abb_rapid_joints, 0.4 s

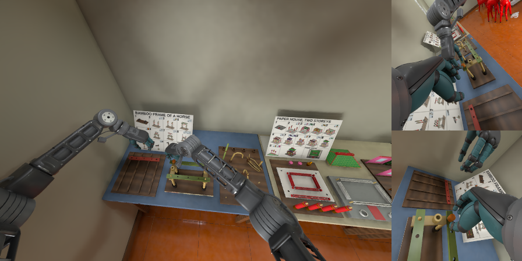R joints 54 -1 -62 64 51 -59 -8, 569 158 205, -2 1 -100, 49 87 0, 31, tips 15 23 124, 24 70 125, 6 68 125, -10 40 65. L joints 65 53 -66 75 109 -76 -71, 579 307 282, 0 1 -100, -10 100 1, 36, tips 15 -21 125, 24 -72 125, 6 -72 125, -10 -40 66. Torso joints 445. Base. Camera 237 7 855, 64 6 -76, 9 -100 0
T_ROB_R: MoveAbsJ [53.9,-1.1,-62.3,64.2,51.5,-58.5,-7.9], vmax, fine, tool0;
T_ROB_R: g_MoveTo 30.7;
T_ROB_R: Set_thumb [15.0,23.2,124.1];
T_ROB_R: Set_index [23.9,69.7,125.4];
T_ROB_R: Set_middle [5.7,68.0,125.3];
T_ROB_R: Set_ring [-10.0,40.0,65.5];
T_ROB_L: MoveAbsJ [65.0,53.4,-65.8,74.6,109.4,-75.9,-70.9], vmax, fine, tool0;
T_ROB_L: g_MoveTo 36.2;
T_ROB_L: Set_thumb [14.9,-21.2,124.7];
T_ROB_L: Set_index [24.0,-72.5,125.3];
T_ROB_L: Set_middle [6.2,-72.4,125.3];
T_ROB_L: Set_ring [-9.6,-39.9,65.8];
Set_torso [444.6];
Set_base [0.0,0.0,0.0];

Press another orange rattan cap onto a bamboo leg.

T_ROB_R: MoveAbsJ [53.6,10.3,-58.2,77.9,62.1,-66.6,-19.5], vmax, fine, tool0;
T_ROB_R: g_MoveTo 29.7;
T_ROB_R: Set_thumb [14.9,24.1,124.1];
T_ROB_R: Set_index [23.9,69.3,125.4];
T_ROB_R: Set_middle [5.7,68.1,125.3];
T_ROB_R: Set_ring [-10.0,40.0,66.5];
T_ROB_L: g_MoveTo 36.1;
T_ROB_L: Set_thumb [15.0,-21.2,124.7];
T_ROB_L: Set_middle [6.2,-72.0,125.2];
T_ROB_L: Set_ring [-9.7,-40.0,65.3];
